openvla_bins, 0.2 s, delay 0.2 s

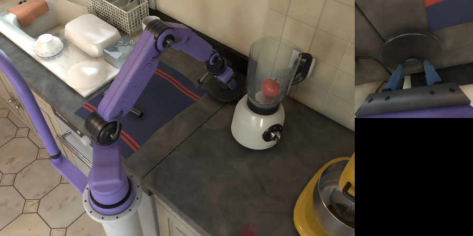R 188 -137 1331, 39 30 87, -67 -55 49, 50. Camera 971, -2 -65 -76

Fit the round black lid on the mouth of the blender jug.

116 113 117 128 128 128 110
